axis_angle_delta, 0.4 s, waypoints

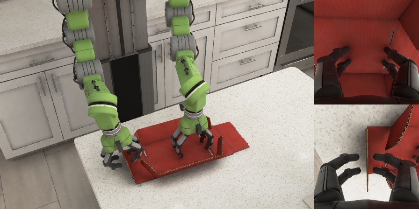R 475 -199 42, 1 17 -98, 6 98 17, 29, tips 19 -23 131, 18 22 131, -18 22 131, -18 -22 131. L 497 38 17, 1 0 -100, 6 100 0, 80, tips 19 48 147, 18 -48 147, -18 -48 146, -18 48 146. Base. Camera 1230 -398 923, -71 30 -64, 41 91 -3

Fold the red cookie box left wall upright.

right position: 0.1 0.4 -2.2; rotation: -0.23 -0.88 -0.41 0.2; gripper: 1.6; thumb: -0.1 0.6 0.0; index: 0.0 -0.7 0.0; middle: 0.0 -0.7 0.0; ring: 0.0 0.7 0.0
left position: -0.3 0.1 -1.4; rotation: 0.45 0.89 0.10 0.8; gripper: 8.7; thumb: 0.0 0.0 0.0; index: 0.0 -0.7 0.1; middle: 0.0 0.0 0.0; ring: 0.0 0.2 0.1
base: 0.0 0.0 0.0
